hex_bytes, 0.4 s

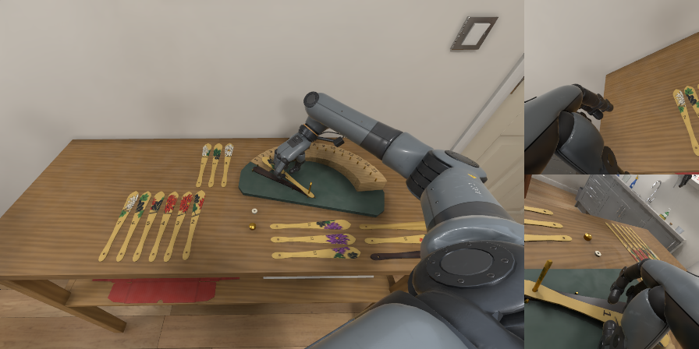R 78 538 520, -12 99 -7, -87 -14 -47, 11, tips 17 27 108, 26 65 109, 6 44 74, -13 40 66. L -487 273 206, 0 100 0, 42 0 -91, 96, tips 17 13 122, 29 -106 123, 6 -107 125, -18 -107 121. Base. Head -25 46. Camera 568, 0 72 70, 100 0 0

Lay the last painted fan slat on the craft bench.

7FC7F5850800800800E22800800800800800800800800800800800800800800800800800800000800800800800800800800800800800800800800800800800800
